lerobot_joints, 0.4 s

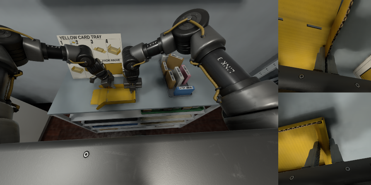R joints 98 -7 -119 90 -60 8 5, 474 17 27, 0 0 -100, 2 -100 0, 23. L joints 97 28 -124 99 -43 7 72, 528 161 21, 1 -28 -96, 100 2 1, 2. Torso joints 741. Base. Head -3 58. Camera 116 -4 583, 53 -3 -85, -5 -100 0
{"right_j1.pos": 97.8, "right_j2.pos": -6.7, "right_j3.pos": -119.2, "right_j4.pos": 89.6, "right_j5.pos": -59.8, "right_j6.pos": 8.0, "right_j7.pos": 5.3, "right_grip.pos": 21, "left_j1.pos": 97.2, "left_j2.pos": 27.6, "left_j3.pos": -123.8, "left_j4.pos": 98.8, "left_j5.pos": -43.5, "left_j6.pos": 6.8, "left_j7.pos": 72.1, "left_grip.pos": 2, "t1.pos": 741.2, "forward.pos": 0.0, "left.pos": 0.0, "turn_left.pos": 0.0, "pan.pos": -3.0, "tilt.pos": 58.1}

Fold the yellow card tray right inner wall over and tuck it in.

{"right_j1.pos": 97.5, "right_j2.pos": -6.2, "right_j3.pos": -119.5, "right_j4.pos": 89.5, "right_j5.pos": -59.5, "right_j6.pos": 7.7, "right_j7.pos": 4.8, "right_grip.pos": 13, "left_j1.pos": 96.2, "left_j2.pos": 27.3, "left_j3.pos": -124.1, "left_j4.pos": 97.8, "left_j5.pos": -43.1, "left_j6.pos": 6.7, "left_j7.pos": 71.7, "left_grip.pos": 0, "t1.pos": 740.4, "forward.pos": 0.0, "left.pos": 0.0, "turn_left.pos": 0.0, "pan.pos": -2.9, "tilt.pos": 58.1}
